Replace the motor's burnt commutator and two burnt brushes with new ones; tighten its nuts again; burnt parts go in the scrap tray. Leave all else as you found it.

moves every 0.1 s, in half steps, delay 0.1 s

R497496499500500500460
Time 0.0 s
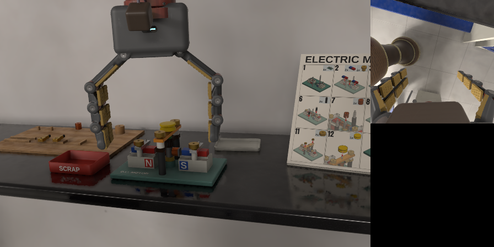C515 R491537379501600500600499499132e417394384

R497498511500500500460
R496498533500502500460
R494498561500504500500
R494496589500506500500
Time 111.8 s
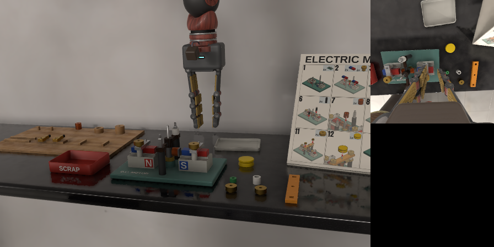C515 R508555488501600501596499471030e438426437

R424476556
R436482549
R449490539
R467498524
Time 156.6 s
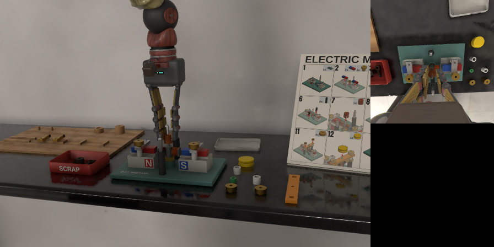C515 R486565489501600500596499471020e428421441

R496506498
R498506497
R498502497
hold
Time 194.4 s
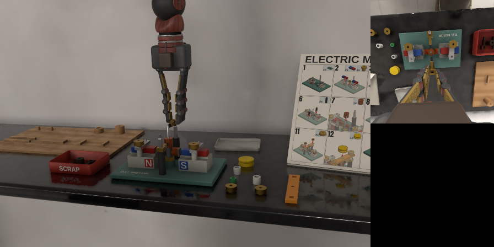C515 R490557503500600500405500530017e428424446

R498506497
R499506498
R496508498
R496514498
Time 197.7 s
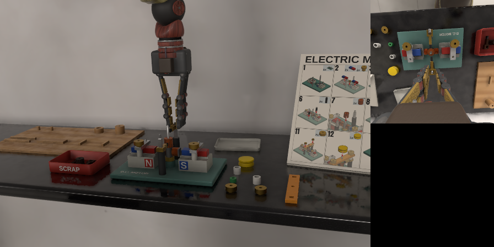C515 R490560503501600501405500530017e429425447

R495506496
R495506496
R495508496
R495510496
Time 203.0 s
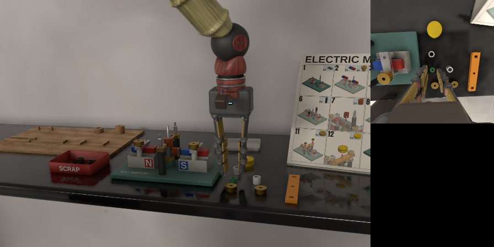C515 R524580469501600500596499471027e451443432

hold
R499508498
R499518498
R496524498
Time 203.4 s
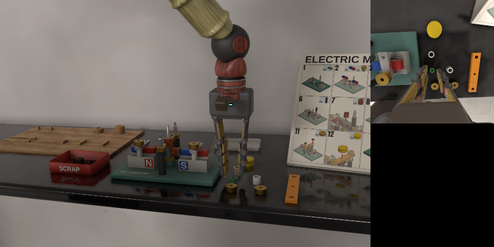C515 R524581469501600501596500471027e452443432

R498516497
R496508498
hold
hold
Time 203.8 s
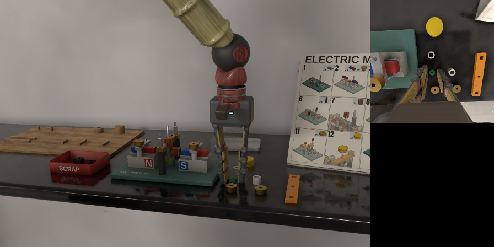C515 R524585469500600501596500471027e453446432

hold
R499496498500500500484
hold
hold
hold
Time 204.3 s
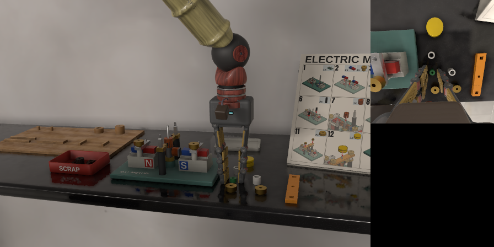C515 R524585469500600500596500471027e453446432

hold
hold
hold
hold
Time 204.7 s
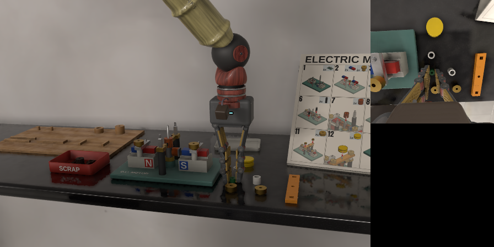C515 R524585469500600501596500471014e453446432

R498494497500500500496
R498484497
R496470498
R490448503
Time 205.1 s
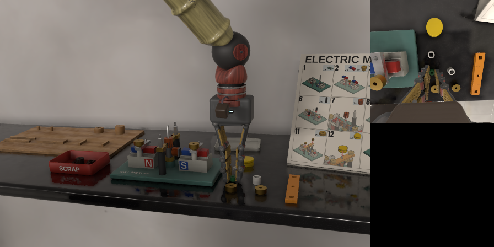C515 R524583468501600501596500471014e452446432

R483428507
R473412513
R461410516
R450414525
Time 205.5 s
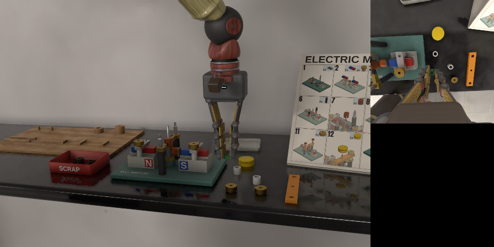C515 R520569471501600501596499471014e447435431

R438424532
R427440538
R419454540
R416466542
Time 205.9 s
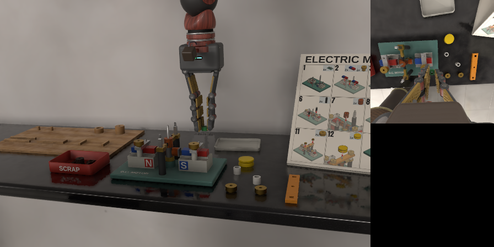C515 R506554478501600501596499471014e437422432

R418474541
R428482535
R440490528
R458498520
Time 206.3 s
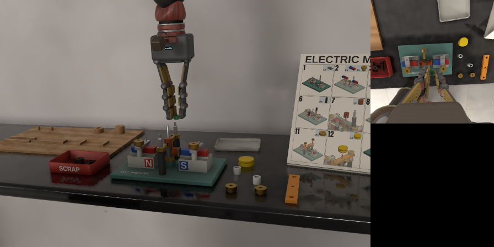C515 R491550486501600500596499471014e427414435

R475506512500500500500
R487508505
R493506500
R496502498
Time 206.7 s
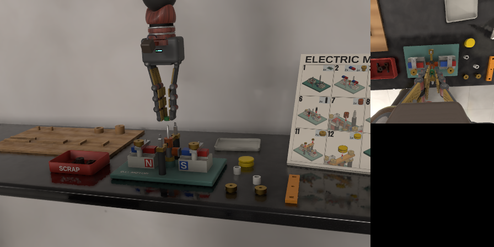C515 R486552489501600500596499471014e424414438

R496502498
hold
R498498497
hold
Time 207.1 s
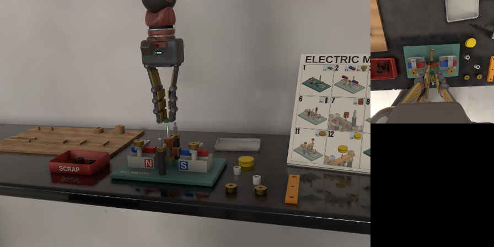C515 R486553489501600500596499471014e424415438

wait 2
R499500498
R500502500
R499506498
R499506498
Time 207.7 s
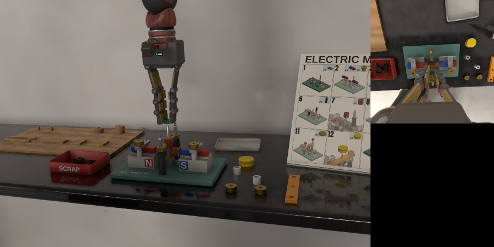C515 R486554489501600500596499471014e425415438

R498508497
R498508497
R496508498
R497508499
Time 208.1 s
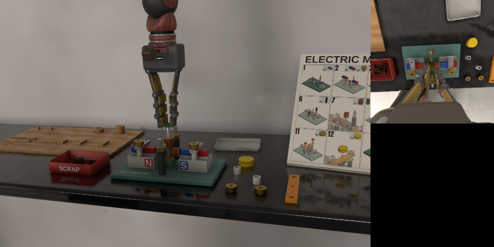C515 R486556489501600500596499471014e426416439

R497506499
R498506497
R498506497
R498508497
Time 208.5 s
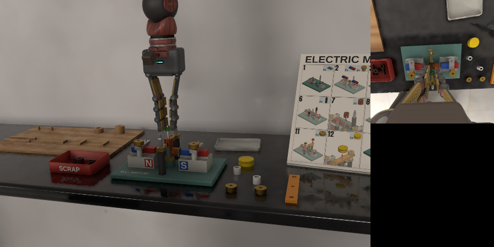C515 R486558489501600500596499471014e426418439

R499508498
R497508499
R497508499
R498508497
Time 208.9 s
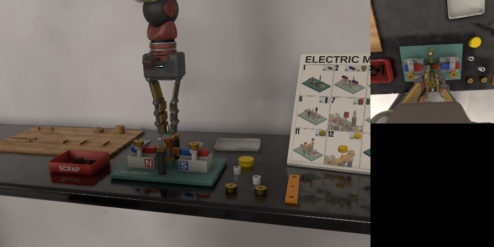C515 R486561489501600500596499471014e427419440

R498506497
R498506497
hold
hold
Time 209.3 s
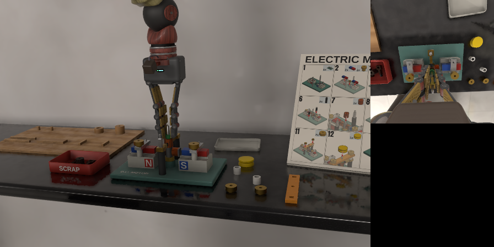C515 R486563489501600500596499471014e428420440

hold
R497496499500500500515
hold
hold
hold
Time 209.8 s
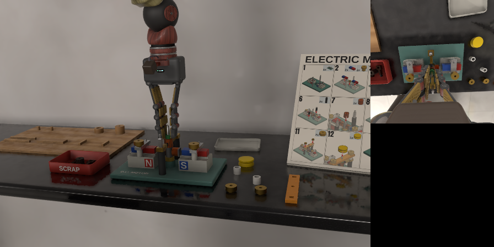C515 R486563489501600500596499471014e428421441

hold
hold
hold
hold
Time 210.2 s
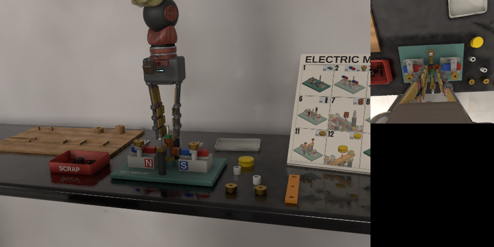C515 R486563489501600500596499471029e428421441

R498488497
R498470497
R499452498
R499440498
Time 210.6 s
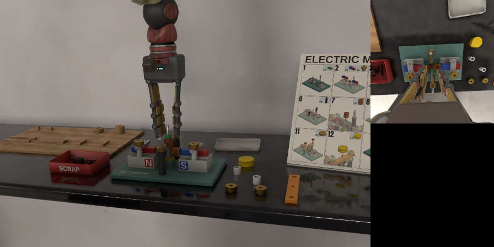C515 R486561489501600500596499471029e427419440

R509440492
R529446483
R555464470
R577486462
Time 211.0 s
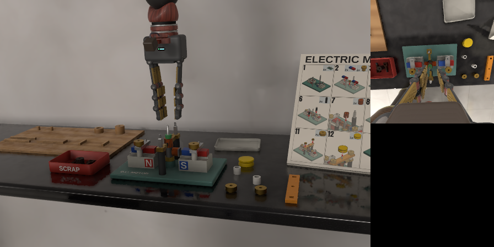C515 R489549488501600500596499471029e425414436

R588510456
R589524455
R583534456
R575542458
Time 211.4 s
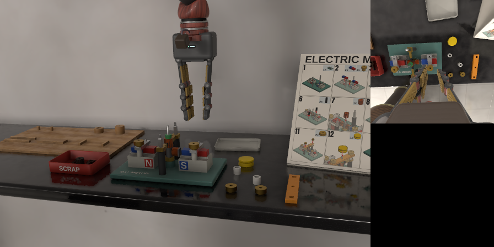C515 R507551479500600500596500471029e435420433

R570548461
R568554462
R569556464
R566556466
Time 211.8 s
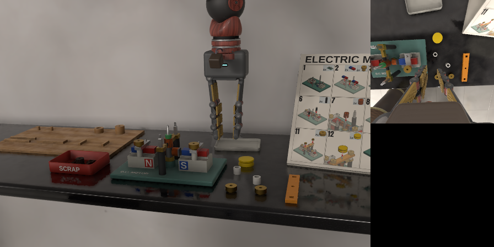C515 R523561471500600500596500471029e447432431

R555554470
R540548477
R521540485
R508528493
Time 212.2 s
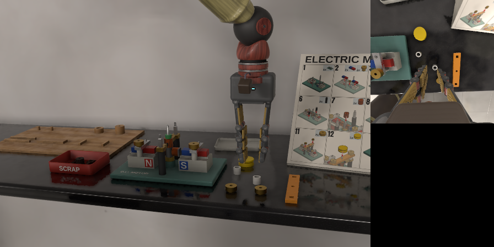C515 R536573465500600500596500471029e456446429

R501514497
hold
hold
hold
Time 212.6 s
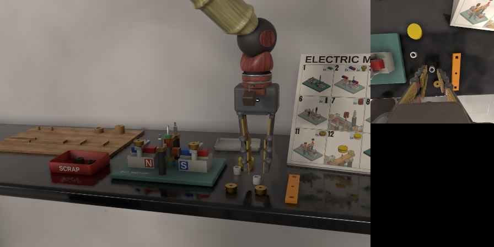C515 R537578465500600500596500471029e457449429

R497512499
R497526499
R496530498
R497522499
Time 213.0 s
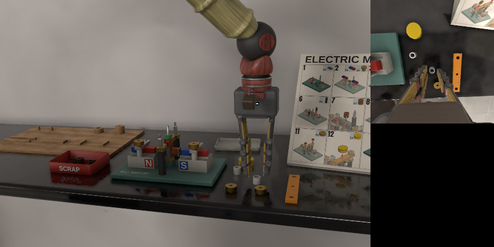C515 R537581465501600500596499471029e458451429

R496510498
hold
hold
hold
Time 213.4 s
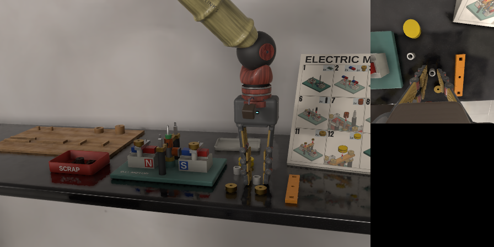C515 R537584465501600500596499471029e458453429

R499498498500500500484
hold
hold
hold
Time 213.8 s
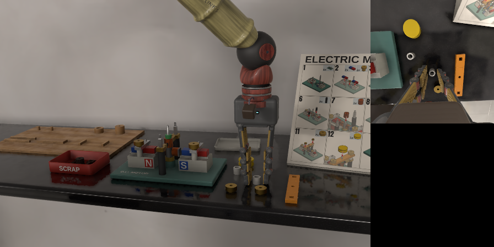C515 R537585465501600500596499471029e458454429

hold
hold
hold
hold
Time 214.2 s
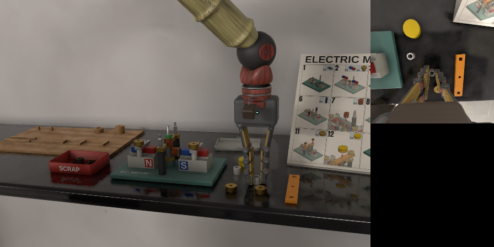C515 R537585465501600500596499471016e458454429

R497492499
R496476498502500499496
R495458499
R476446502
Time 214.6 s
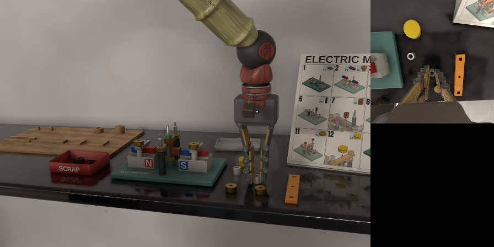C515 R537583465501600500596499471016e458452429

R448444507
R426444513
R415444517
R408448517
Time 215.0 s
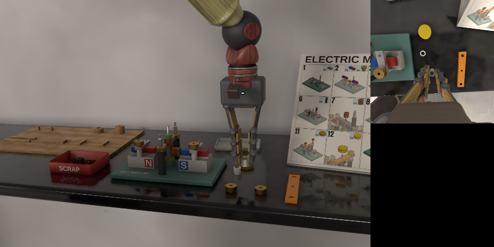C515 R528572467502600501596498471016e451439429

R406450518
R405450516
R404448519
R404450519
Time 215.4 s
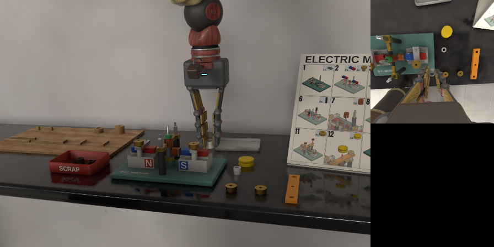C515 R509562471502600501596498471016e439424430

R408452517
R418458513
R431468513
R448484510
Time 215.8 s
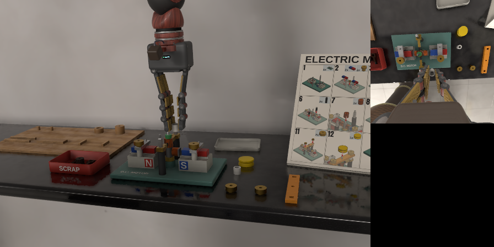C515 R490553474502600501596498471016e426412430

R464498505
R482506501
R495510499
R497510499
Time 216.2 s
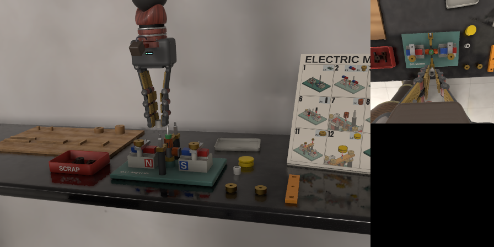C515 R482552476501600501596499471016e422409431

R497508499500500500500
hold
hold
hold
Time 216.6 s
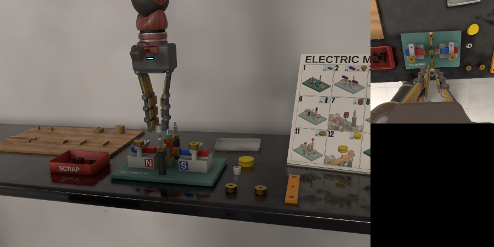C515 R482555476501600500596499471016e422411431

R498496497
hold
hold
R499498498
R498502497
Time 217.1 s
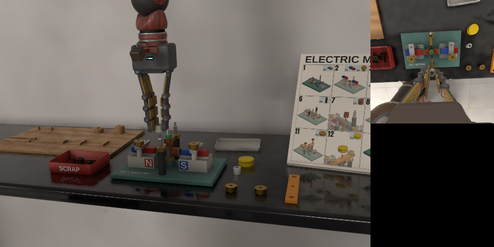C515 R482554476501600500596499471016e422410431

R500504496
R498506497
R499506498
R496506498
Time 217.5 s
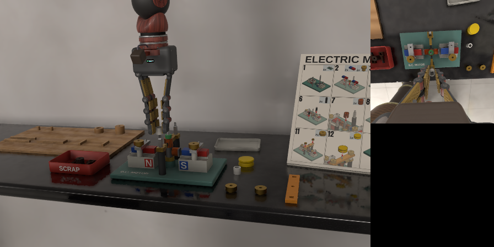C515 R482556476501600500596499471016e423411432

R498506497
R498508497
R499508498
R497506499
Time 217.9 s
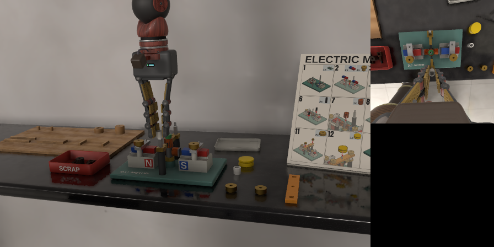C515 R482559476501600500596499471016e424413432

R497506499
R496506498
R498506497
R498506497
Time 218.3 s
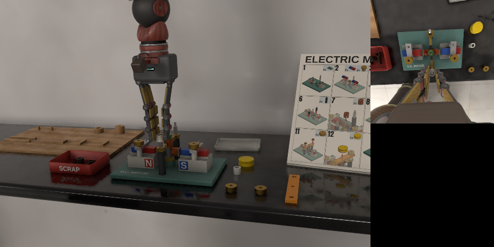C515 R482561476501600500596499471016e425414433

R498508497
R496508498
R496508498
R497506499
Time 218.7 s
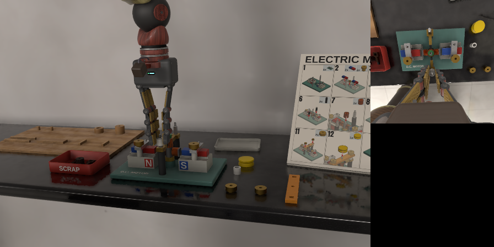C515 R482563476501600500596499471016e426415433

R499504498
hold
hold
hold
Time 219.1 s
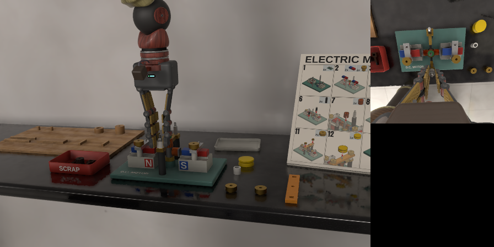C515 R482564476501600500596499471016e426416434

hold
R496496498500500500515
R496496498500500500513
hold
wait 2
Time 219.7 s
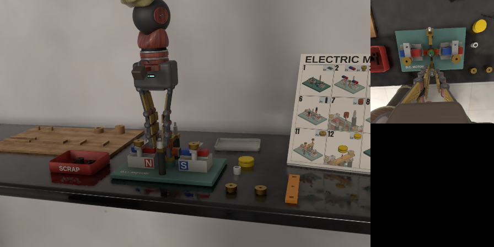C515 R482564476501600500596499471017e426416434

hold
hold
hold
R499488498
R499474498
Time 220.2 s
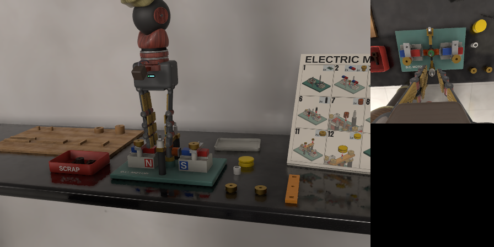C515 R482564476501600500596499471029e426416434

R499456498
R496446498
R511446498
R536454502
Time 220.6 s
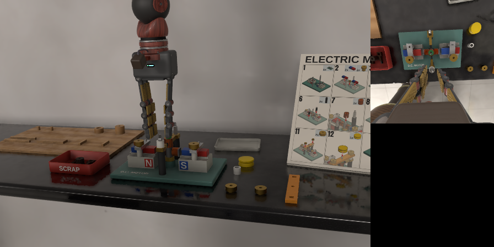C515 R482557476501600500596499471029e423412432

R564472507
R586498508
R598518510
R600526509
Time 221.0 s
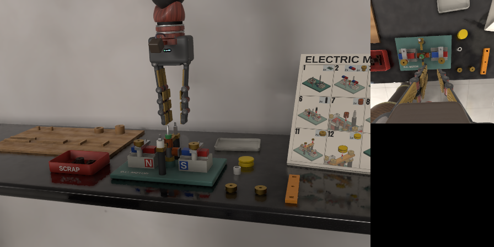C515 R494551477501600500596500471029e429414432

R593532508
R585542506
R575556505
R563566505
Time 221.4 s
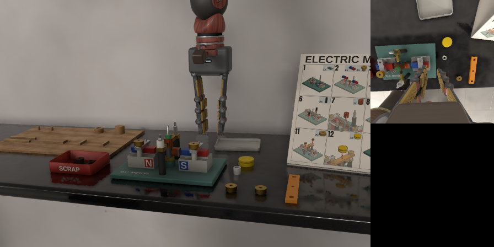C515 R515559480500600500596500471029e442429435

R549566504
R532560502
R516544500
R503530498
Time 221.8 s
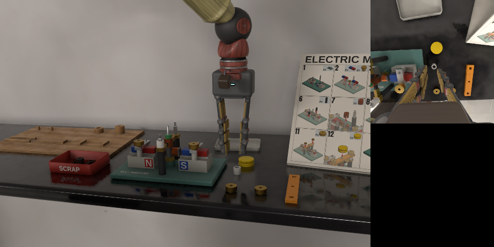C515 R527573481499600500596500471029e451445437

R499514498
R497504499
hold
hold
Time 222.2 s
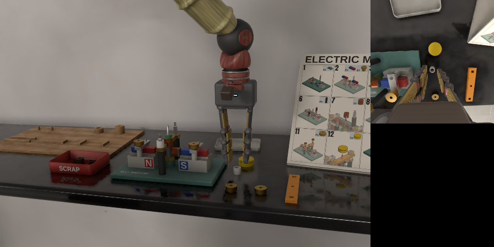C515 R527578481501600500596500471029e452448438

hold
R498510497
R498524497
R496530498
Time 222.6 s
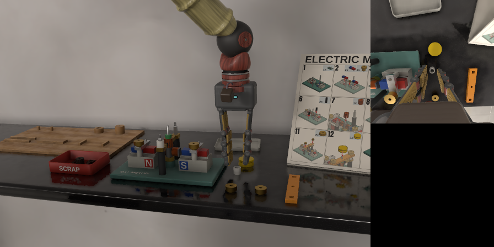C515 R527580481501600500596499471029e452449438

R499522498
R496512498
hold
hold
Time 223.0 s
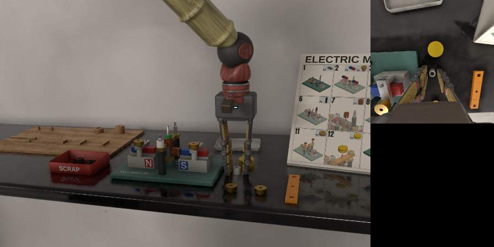C515 R527585481500600500596500471029e453453438

hold
R499496498500500500484
hold
hold
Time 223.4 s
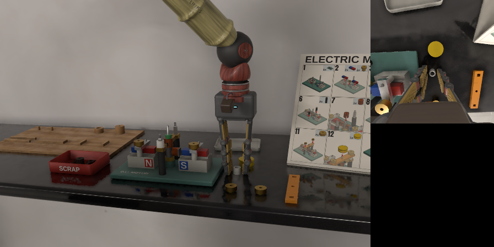C515 R527585481501600500596499471029e453453438

hold
hold
hold
R496496498
